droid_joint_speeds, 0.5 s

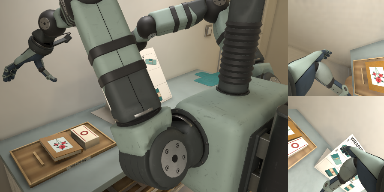R joints 142 9 57 98 58 -11 -2, 531 -38 1077, 0 0 -100, 100 0 0, 81, tips 13 -31 89, 17 110 90, 3 111 91, -11 111 88. L joints 157 7 21 89 54 -30 10, 556 262 1149, 0 0 -100, -75 -66 0, 81, tips 12 31 89, 18 -110 90, 3 -111 91, -11 -111 88. Torso joints 703. Base. Camera -163 450 1397, 68 -61 -40, -67 -75 0

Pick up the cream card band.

[-0.22, -0.41, -0.01, -0.34, -0.04, 0.03, 0.13, 0.00, 0.000, 0.000, 0.000, 0.000, 0.000, 0.000, 0.000, 0.000, 0.000, 0.000, 0.000, 0.000, -0.26, -0.17, -0.08, -0.18, 0.26, -0.06, 0.39, 0.00, 0.000, 0.000, 0.000, 0.000, 0.000, 0.000, 0.000, 0.000, 0.000, 0.000, 0.000, 0.000, 0.000, 0.000, 0.000, 0.000]
